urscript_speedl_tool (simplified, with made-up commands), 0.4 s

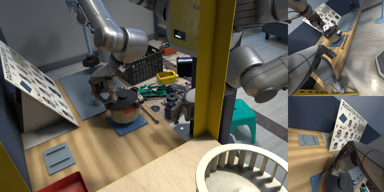R -164 442 630, -1 100 0, -95 -1 30, 0, tips 18 42 122, 19 59 124, 7 48 68, -11 47 60. L 124 485 556, 0 100 0, 98 0 -21, 104, tips 9 10 133, 26 -112 134, 7 -112 135, -11 -43 71. Base. Camera 553, -5 56 82, 100 8 0

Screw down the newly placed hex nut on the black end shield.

right: speedl(in_tool([-0.001, -0.001, 0.000, 0.00, 0.00, 0.53]), a=5)
right: rq_move(255)
right: set_thumb([0.000, 0.000, 0.000])
right: set_index([0.000, 0.000, 0.000])
right: set_middle([0.000, 0.000, 0.000])
right: set_ring([0.000, 0.000, 0.000])
left: speedl(in_tool([0.000, 0.000, 0.000, 0.00, 0.00, 0.00]), a=5)
left: rq_move(1)
left: set_thumb([0.000, 0.000, 0.000])
left: set_index([0.000, 0.000, 0.000])
left: set_middle([0.000, 0.000, 0.000])
left: set_ring([0.000, 0.000, 0.000])
set_base([0.000, 0.000, 0.000])
